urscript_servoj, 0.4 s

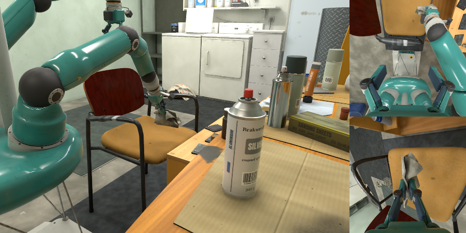R joints -6 66 70 -59 24 140, 721 -116 664, 51 0 -86, -86 -1 -51, 7. L joints -33 47 47 -17 97 32, 528 -9 997, 0 0 -100, 0 -100 0, 96. Torso joints 400. Camera -330 -864 1087, 79 51 -33, 55 -84 1
servoj([-0.1050, 1.1550, 1.2224, -1.0218, 0.4150, 2.4513]) # right
rq_move(235) # right
servoj([-0.5721, 0.8143, 0.8168, -0.2964, 1.6983, 0.5625]) # left
rq_move(0) # left
set_torso([0.400])

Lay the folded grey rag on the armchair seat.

servoj([-0.1315, 1.3461, 0.9861, -1.0645, 0.4160, 2.5036]) # right
rq_move(244) # right
servoj([-0.5722, 0.8150, 0.8157, -0.2961, 1.6994, 0.5626]) # left
